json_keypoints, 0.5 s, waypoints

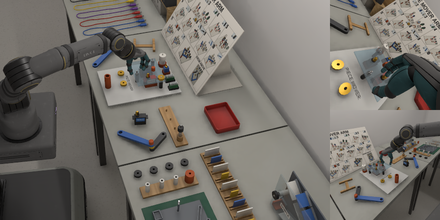R 493 84 91, 0 0 -100, 85 53 0, 36, tips 13 15 105, 18 63 105, 3 63 105. Camera 353 -1159 1134, 14 69 -71, 99 -16 4
{"arm": {"points": [492.9, 84.1, 211.5, 469.2, 69.5, 91.5, 516.7, 99.0, 91.5], "thumb": [12.8, 14.7, 104.7], "index": [18.2, 63.4, 105.2], "middle": [3.1, 63.2, 104.7]}}

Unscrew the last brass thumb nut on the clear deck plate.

{"arm": {"points": [528.9, 76.6, 209.4, 501.3, 79.6, 89.3, 557.3, 73.4, 89.5], "thumb": [13.0, 14.8, 104.8], "middle": [3.2, 63.3, 104.7]}}
